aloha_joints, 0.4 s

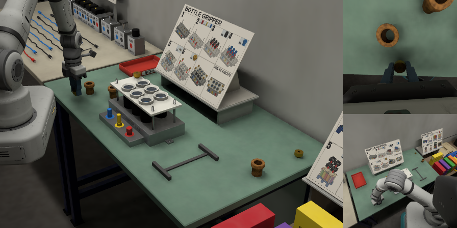R joints -74 49 109 1 22 37, 199 480 863, 0 0 -100, 59 -81 0, 28. Torso joints 613. Base. Camera 451 -1243 1731, 7 86 -50, 100 -8 1
[-1.288, 0.858, 1.904, 0.011, 0.378, 0.644, 0.26, 0.613, 0.000, 0.000, 0.000]

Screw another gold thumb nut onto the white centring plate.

[-1.288, 0.802, 1.918, 0.010, 0.423, 0.645, 0.00, 0.613, 0.000, 0.000, 0.000]
